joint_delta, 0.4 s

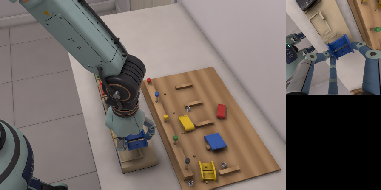R joints 18 12 126 14 38 29, 343 -87 96, 0 11 -99, 53 -84 -9, 38, tips 0 -12 146, 51 29 147, -9 4 146. Torso joints 280. Base. Camera 273 -580 794, 16 67 -73, 97 -23 0

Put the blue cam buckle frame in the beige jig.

R501507533510466474485t500501499i495497500m503500499 B500500500
